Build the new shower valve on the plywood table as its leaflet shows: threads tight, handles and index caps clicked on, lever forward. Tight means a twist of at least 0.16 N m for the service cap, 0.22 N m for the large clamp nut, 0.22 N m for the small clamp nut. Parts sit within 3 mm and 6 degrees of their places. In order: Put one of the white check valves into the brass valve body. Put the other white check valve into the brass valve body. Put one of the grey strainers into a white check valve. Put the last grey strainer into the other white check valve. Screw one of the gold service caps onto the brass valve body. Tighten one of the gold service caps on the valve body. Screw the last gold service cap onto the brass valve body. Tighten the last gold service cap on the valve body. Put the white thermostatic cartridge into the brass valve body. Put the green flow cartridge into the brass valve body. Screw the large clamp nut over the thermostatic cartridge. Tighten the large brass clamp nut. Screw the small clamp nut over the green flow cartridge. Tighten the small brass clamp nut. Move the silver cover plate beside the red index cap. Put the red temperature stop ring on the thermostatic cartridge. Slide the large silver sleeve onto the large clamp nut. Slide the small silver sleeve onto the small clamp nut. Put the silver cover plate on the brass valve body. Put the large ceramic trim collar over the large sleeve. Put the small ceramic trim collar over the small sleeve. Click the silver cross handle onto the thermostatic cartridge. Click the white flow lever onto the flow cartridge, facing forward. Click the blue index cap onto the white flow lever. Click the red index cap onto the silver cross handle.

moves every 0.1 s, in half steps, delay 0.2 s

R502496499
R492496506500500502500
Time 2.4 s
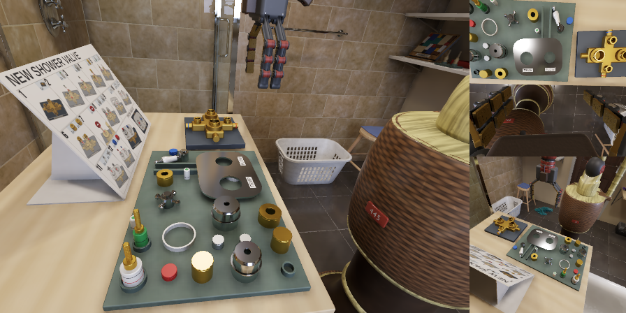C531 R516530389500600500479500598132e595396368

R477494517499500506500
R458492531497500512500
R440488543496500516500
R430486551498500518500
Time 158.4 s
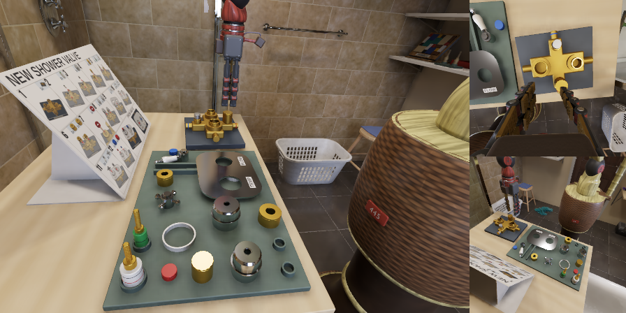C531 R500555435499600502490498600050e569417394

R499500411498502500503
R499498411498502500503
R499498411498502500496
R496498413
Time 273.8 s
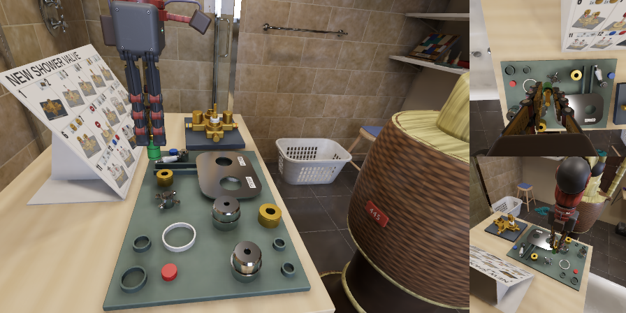C531 R469543346500600499484501599020e558417354

R514492588
R514494588502498499500
R514494588
R513494590
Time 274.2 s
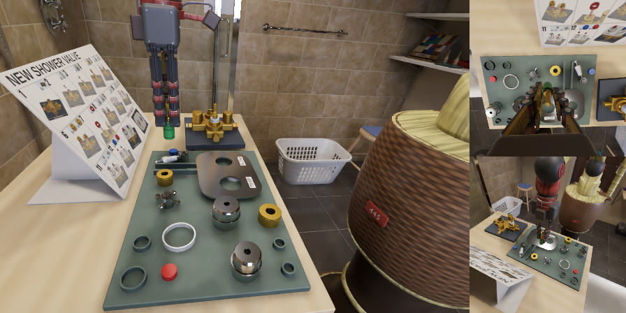C531 R472543365500600499484501599020e560415363

R514492588500500500500
R514494588
R514494588502498500500
R514494586
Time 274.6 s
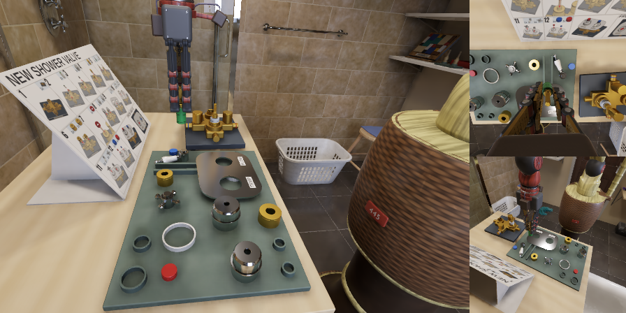C531 R474543382500600499483501599020e561415369

R514492586
R514494586
R514494586502498500500
R515494584
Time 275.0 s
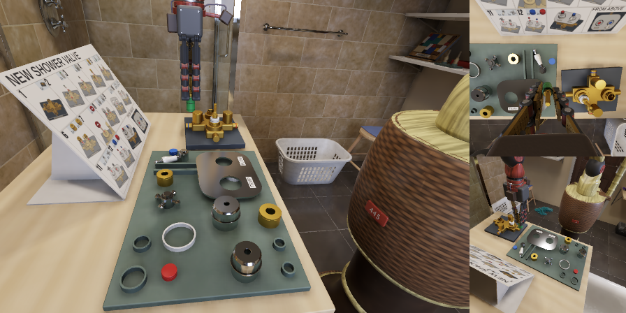C531 R476542404500600499482501598020e562416380

R514494586
R514494588
R514494586500498500500
R514492586
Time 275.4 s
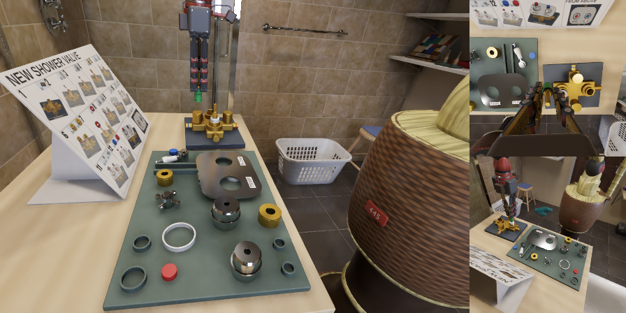C531 R479541423500600499481501598020e562418389

R514492586
R513494583
R514504578502498500500
R517520568
